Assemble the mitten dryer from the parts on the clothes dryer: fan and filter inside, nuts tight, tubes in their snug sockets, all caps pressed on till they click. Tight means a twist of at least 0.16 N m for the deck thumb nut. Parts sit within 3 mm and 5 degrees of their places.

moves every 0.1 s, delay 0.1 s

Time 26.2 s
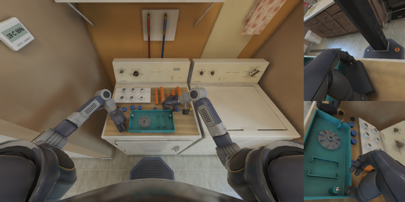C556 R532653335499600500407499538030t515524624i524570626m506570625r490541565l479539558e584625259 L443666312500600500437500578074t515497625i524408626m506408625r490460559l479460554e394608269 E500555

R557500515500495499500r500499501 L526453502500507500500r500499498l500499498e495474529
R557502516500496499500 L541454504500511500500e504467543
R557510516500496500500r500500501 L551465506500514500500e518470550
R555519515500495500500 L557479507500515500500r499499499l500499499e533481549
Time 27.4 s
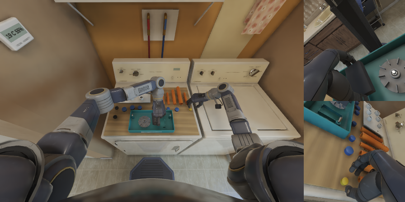C556 R574665347499600500404499527030t515524624i524570626m506570625r490540566l479539560e594614267 L508660320499600499495501600074t515497625i524408626m506408625r490457556l478458551e449592308 E500555

L519518501501506499500
L505507500
hold
hold
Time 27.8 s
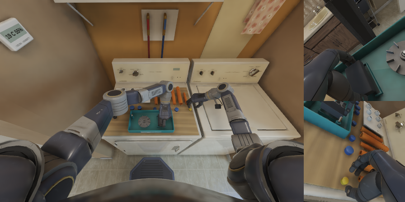C556 R573665347499600500404499527030t515524624i524570626m506570625r490540566l479539560e594614267 L513665321500600500500500600074t515497625i524408626m506408625r490457556l478458551e458593306 E500555

hold
hold
hold
L498501499499500497500
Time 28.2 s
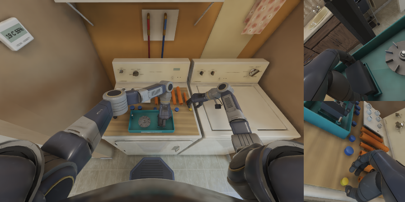C556 R574665347499600499404499527030t515524624i524570626m506570625r490540566l479539560e594614267 L513665321500600500500500600074t515497625i524408626m506408625r490457556l478458551e458593306 E500555

L496502500496500494500
L496504500495500493500
L497504499496499494500
L497502499498499496500
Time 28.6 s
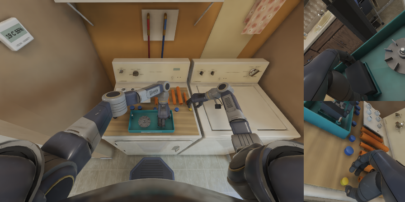C556 R574665347499600499404500527030t515524624i524570626m506570625r490540566l479539560e594614267 L513667321509599494500506600074t515497625i524408626m506408625r490457556l478458551e457595306 E500555

L496501499499500499500
L499501498500501505500
L502502498500501510500
L502501500500500508500
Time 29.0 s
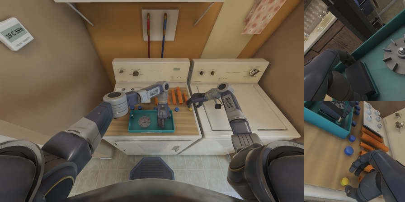C556 R574665347499600499404500527030t515524624i524570626m506570625r490540566l479539560e594614267 L513668321503600493500507600074t515497625i524408626m506408625r490457556l478458551e462594305 E500555

L501499502
L499501501
L498503499501500500500
L498505498504500500500
